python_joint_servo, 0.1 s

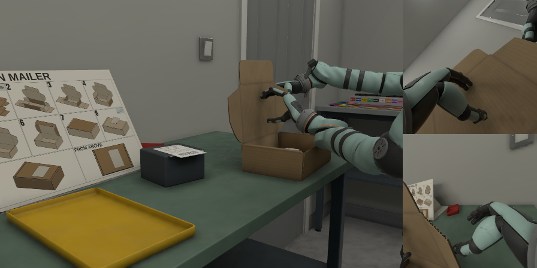R joints 35 45 -17 76 112 -56 33, 591 -237 167, 1 86 -50, 100 -1 0, 54, tips 13 6 105, 18 73 105, 4 73 105. L joints 28 -5 -44 73 -92 -55 125, 541 -83 157, 96 -15 -24, -24 3 -97, 56, tips 13 -5 105, 18 -73 105, 3 -73 105. Torso joints 320. Base. Camera 96 916 276, 55 -82 -18, -83 -56 0
right.servo_j([0.608, 0.784, -0.294, 1.319, 1.958, -0.972, 0.568])
right.gripper.move(0.054)
right.move_thumb(0.013, 0.006, 0.105)
right.move_index(0.018, 0.073, 0.105)
right.move_middle(0.004, 0.073, 0.105)
left.servo_j([0.484, -0.086, -0.772, 1.271, -1.605, -0.951, 2.185])
left.gripper.move(0.056)
left.move_thumb(0.013, -0.005, 0.105)
left.move_index(0.018, -0.073, 0.105)
left.move_middle(0.003, -0.073, 0.105)
torso.move(0.320)
base.move(0.000, 0.000, 0.000)

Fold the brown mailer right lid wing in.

right.servo_j([0.539, 0.820, -0.305, 1.465, 1.898, -0.914, 0.650])
right.move_thumb(0.013, 0.006, 0.104)
right.move_index(0.018, 0.072, 0.105)
left.servo_j([0.486, -0.088, -0.772, 1.269, -1.604, -0.952, 2.184])
left.move_index(0.018, -0.074, 0.105)
